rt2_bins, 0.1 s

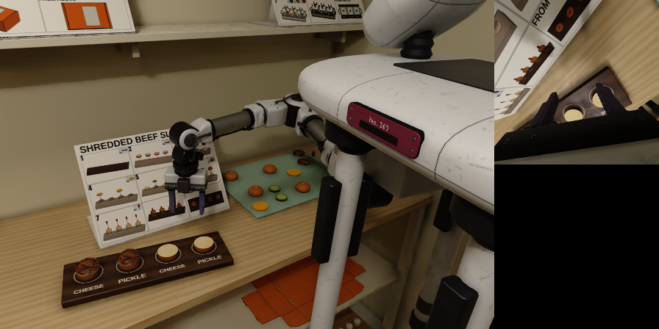R 534 358 100, 0 2 -100, -40 -92 -1, 71. Base. Camera -354 518 673, 84 -32 -43, -35 -94 2

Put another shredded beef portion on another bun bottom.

0 137 111 128 128 128 124 98 128 128 128
